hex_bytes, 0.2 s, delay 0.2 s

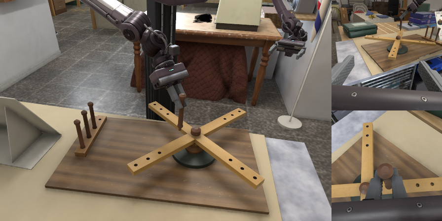R 56 392 632, 42 73 -54, -79 0 -61, 14. L 543 379 1054, -63 12 -77, -77 6 64, 110. Base. Camera 645, 1 55 83, 100 -2 0

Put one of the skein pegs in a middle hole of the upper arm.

9847419A3800800800FEB800800800800800800000800800800
